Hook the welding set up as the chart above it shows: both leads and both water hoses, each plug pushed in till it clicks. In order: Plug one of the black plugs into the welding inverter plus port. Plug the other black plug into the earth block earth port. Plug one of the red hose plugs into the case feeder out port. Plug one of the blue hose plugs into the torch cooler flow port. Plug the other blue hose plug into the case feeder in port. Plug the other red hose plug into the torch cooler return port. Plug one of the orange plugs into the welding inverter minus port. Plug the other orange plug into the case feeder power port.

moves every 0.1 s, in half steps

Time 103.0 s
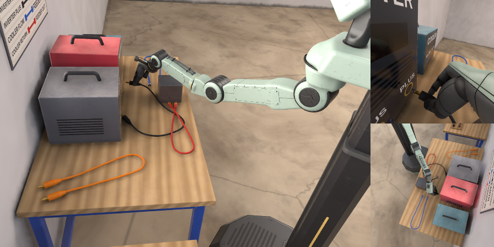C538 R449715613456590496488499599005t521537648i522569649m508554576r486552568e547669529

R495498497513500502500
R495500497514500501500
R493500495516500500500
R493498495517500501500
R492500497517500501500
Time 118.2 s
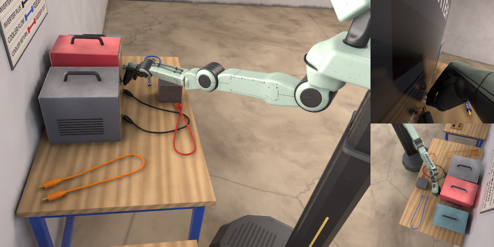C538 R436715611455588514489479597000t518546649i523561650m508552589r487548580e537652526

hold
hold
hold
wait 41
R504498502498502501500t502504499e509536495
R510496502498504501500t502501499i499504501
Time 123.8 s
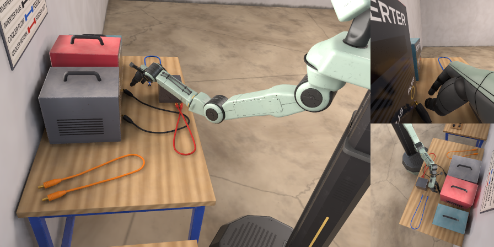C538 R448712604443580521522490597002t519541649i521571650m508552590r487548580e548684516

R515504474492522512500t500498500i500502500
R512500477493520514500t500496500i499504500
R510500481494518511500t500499500i500501500
R507500486495514507500t500495500i499504500
R505500490497510505500t500493500i499507500
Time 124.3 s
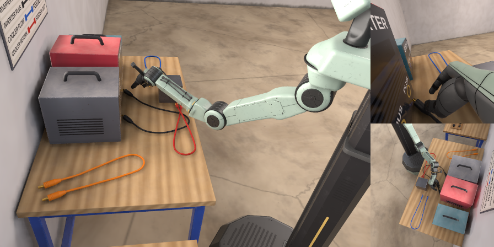C538 R451712600439575526538498592007t519537649i521575650m508552590r487548580e549689511

R503500495498506504500t500492500i499509500
Rt500494500i499506500
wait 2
Ri500501500
Rt500495501i499507501
Rt500483502i499520502
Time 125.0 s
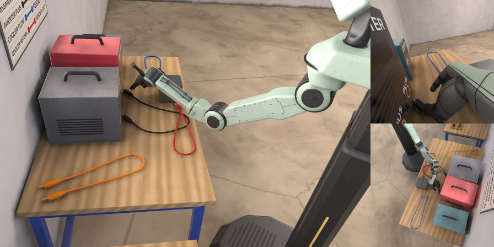C538 R451712599439574527540500591020t519528649i520584650m508552590r487548580e549690510

Rt500470501i499528501
Rt501467499i501532497
Rt501475497i501522496
hold
hold
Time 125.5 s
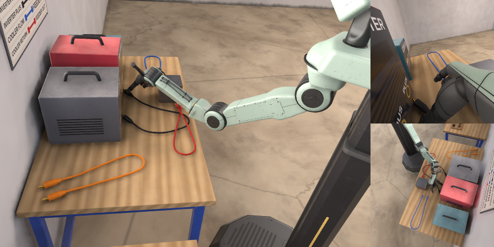C538 R451712599439574527540500591079t520490648i520623649m508552590r487548580e549690510

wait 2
Ri500498501
Rt500503501i500491502
Rt500506501i500487502
Rt500510501i500487501
Rt500511500i500490499
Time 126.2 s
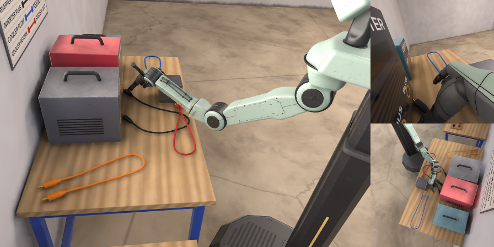C538 R451712599439574527540500591069t520494649i520612651m508552590r487548580e549690510

Rt499510500i500491500
Rt500510500i500490495
Rt500510499i500490489
Rt500510495i501490484
Rt500510488i502491485
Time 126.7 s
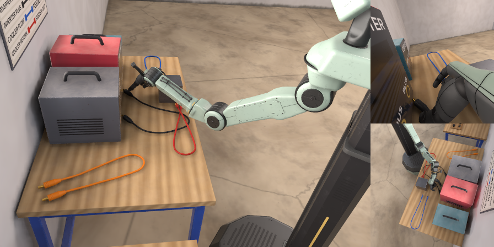C538 R451712599439574527540500591043t520511647i520594639m508552590r487548580e549690510

Rt501510483i502491491
Rt502509485i501496497
Rt501507491i500497499
Rt501504497i500498500
Rt500502499
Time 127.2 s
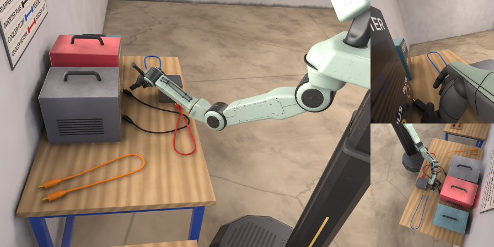C538 R451712599439574527540500591025t522525629i522585630m508552590r487548580e549690510

Rt500502500
Rt500502500
Ri500498500
Rt501506498i501494498m500500497r500501498
Rt500501500i500499500m499500500r500501500
Rt500501500i499502500r500500501
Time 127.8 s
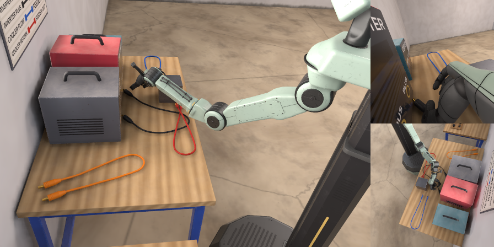C538 R451712599439574527540500591017t522530628i523580629m508552588r487549579e549690510

Ri499504501m500500502
Rt500499502i499504504
Rt501492511i498511513
Rt501477519i497526518
Rt500466517i498534513
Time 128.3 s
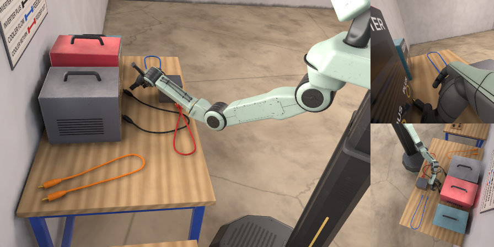C538 R451712599439574527540500591036t523519641i520598644m508552590r487548580e549690510

Rt500467507i500527504
Rt497481499
hold
hold
Ri500501500
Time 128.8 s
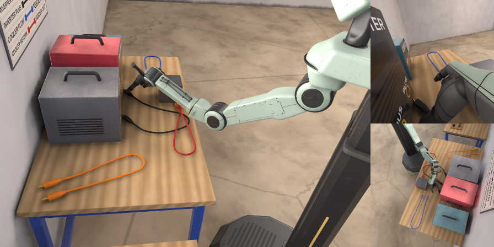C538 R451712599439574527540500591081t521488647i520624648m508552590r487548580e549690510

Rt499499500
hold
Rt500502501i500499500
R497502500499504498500t500510501i500496501
R496502501499510498500t500510501i500494501
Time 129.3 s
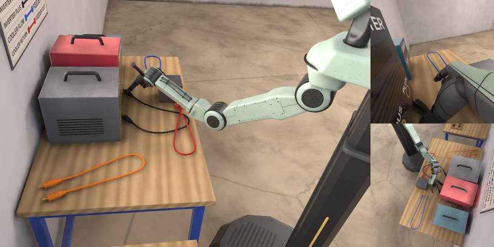C538 R451712599439575528542500591079t520490648i520623649m508552590r487548580e548689510

R493504501499514498500t500510500i500491501
R490506501499516498500t500508500i500490501
R489506502499512498500t500510500i500490500
R490508503t499511500i499490500
R490510503t499511500i499490500
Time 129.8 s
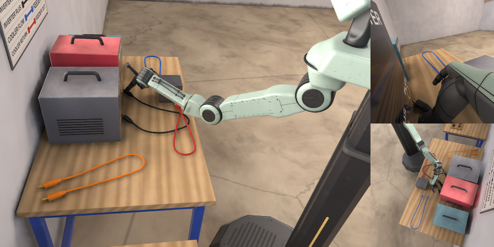C538 R449714600443576533551500586054t520507649i520608650m508552590r487548580e543682511

R488510505t500511500i500489500
R485512505t500511500i500489500
R485512505t500509500i500489500
R485510505t500498500i500499500
R485510505t501509499i501488499m500500498r500500498
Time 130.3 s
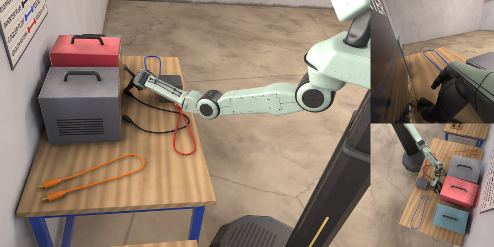C538 R445717601444576533551500586033t519521649i519593650m508552590r487548580e540676512

R487508503t500499500i500498500m499500500r500500499
R493510504t500503500i500495500
R497512503t500500501i500499500m500500501r500500501
R498514501t501516497i502483497m501500498r500500499
R500516500t500501500i499499500m501500500r500500501
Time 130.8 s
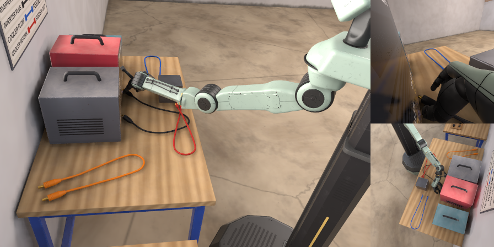C538 R443721602443576533551500586023t520526648i520584649m508552589r487548579e537670514

R500516500t500501500i499501500m500500501
R500516500t500495501i499508501r500500501
R500512500
R503512500t500499500
R503508500
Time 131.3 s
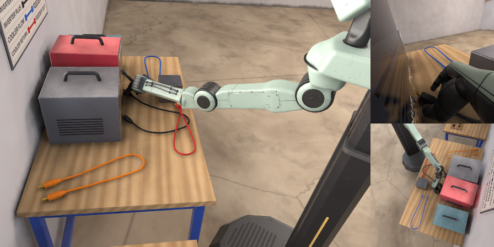C538 R443725602443576533551500586024t520526648i520586650m508552590r487548580e536669514

R500504500
R500502500
R500500500
hold
hold
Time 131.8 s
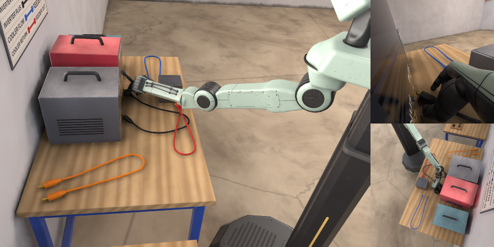C538 R443726602443576533551500586024t520526648i520587650m508552590r487548580e536668514

R500502500
R500506500
R498510501
R498510501e488470505
R499506498e491480502
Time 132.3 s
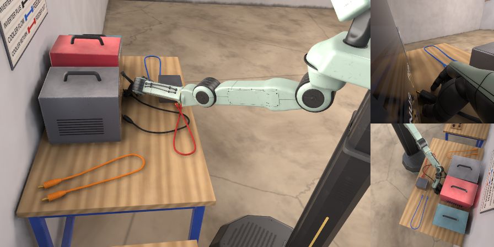C538 R443727602443575533551500586024t520526648i520587650m508552590r487548580e535664515

Re496492501
Re497498500
Rt499504500i500497500m500500499r500500499e499500498
Rt500510499i501491499m500500497r500500497e499500498
Rt501516497i502485497m500499496r500500496e500500500
Rt500517496i502484496m500500496e500500500
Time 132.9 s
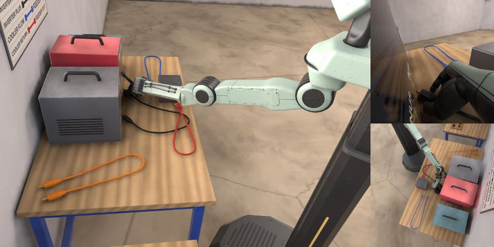C538 R443728602443576533551500586011t521535648i521578648m508552587r487548577e534663515

Rt500513497i501488497m500500496r500500497e500500500
Rt499508499i500493499m500500496r500500497e500500500
Rt499503500i500498500m500500496r500500497e500500500
Rt499501500i500499500m500500496r500501497e500502500
Rt499503499i500497499m500500496r500501497e500502500
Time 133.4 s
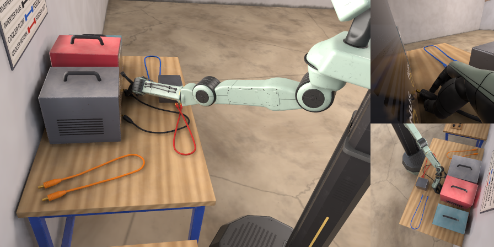C538 R443728602443576533551500586008t521537648i521576649m508552581r487549573e534663515

Rt499502499i500498499m500500496r500501497e498500501
Rt500504499i501496499m500501497r500501497e498500501
Rt500507498i501494499e500500500
Rm500502499r500501498e500500500
R500500500t500509498i501492498r500502498
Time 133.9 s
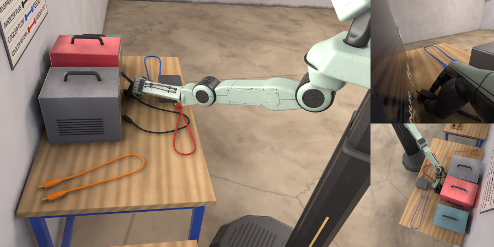C538 R443728602443576533551500586008t521537647i521576649m508553576r487550568e534663515

R500498503502498499500t499503500i500497500m500501499
R504492505503492497500
R510486505503488497500t499504499i500496499
R514480507505480496500t500507498i501493498
R516476510506476495500t501508498i501492498
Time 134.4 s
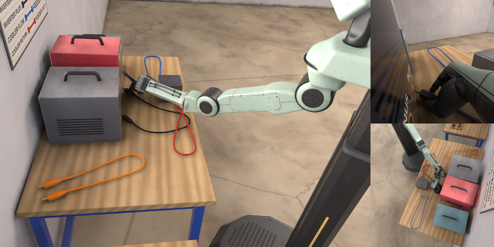C538 R444725603443577529542497590009t520537648i521576649m508554575r486552567e541677514

R520476511506472495500t501510498i501490498
R519478513506468495500t501512497i502489497
R516480515508466493500t501513496i502487496
R513480518506466492500t501514496i502486496
R511482519506466492500t501516496i502485496
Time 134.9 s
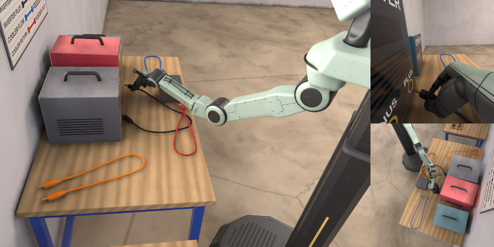C538 R449719606441579517513489599007t520538648i521575649m508554575r486552567e551687517

R507482520508466493500
R504486520508468493500
R501488520506470495500
R499492517505474496500
R496496514505480496500
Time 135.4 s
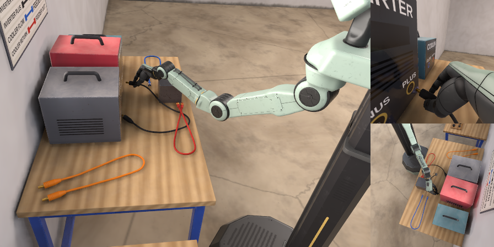C538 R450716611443582505484483597007t522538649i521575650m508554575r486552567e555686523

R498498510503488497500
hold
hold
hold
hold
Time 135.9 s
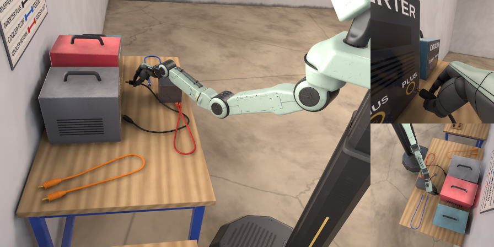C538 R450716612444583503479482596008t522538649i521575650m508554575r486552567e555684525

hold
R499500498
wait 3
R497500503500494500500
R493498504499488498500
R491494502500484497500
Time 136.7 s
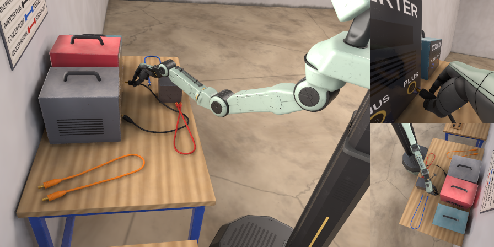C538 R449716612444583501476482596008t522538649i521575650m508554575r486552567e555682526

R491492502502482499500
R494492502500484500500
R497494503499488498500t498516495
R498496501500492500500
hold
